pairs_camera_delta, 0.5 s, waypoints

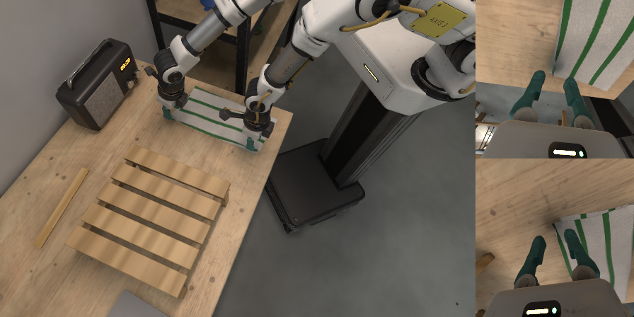R -198 -147 878, -18 39 90, 46 -78 43, 30. L 46 -53 836, -3 47 88, 46 -78 43, 30. Camera 771, 3 -47 -88

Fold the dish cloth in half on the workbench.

R: position x=-4 y=+24 z=+35 rotation rx=+2.1 ry=+1.1 rz=-0.5 | L: position x=-1 y=+19 z=+33 rotation rx=+0.1 ry=+0.0 rz=+0.0
